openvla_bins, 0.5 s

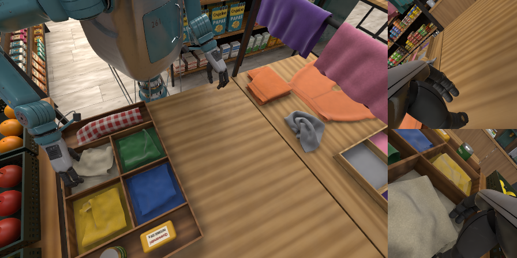R -403 143 607, -3 56 83, 37 78 -51, 72, tips 15 2 124, 21 89 125, 4 89 125. L 93 -198 754, 3 59 81, -70 -56 43, 31, tips 15 -24 124, 21 -70 125, 4 -70 125. Base. Camera 1379, 4 -53 -85

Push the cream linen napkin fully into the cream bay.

128 123 121 129 128 128 181 128 129 128 128 128 128 128 128 128 128 128 128 128 128 128 82 128 128 128 128 128 128 128 128 128 128 128 128
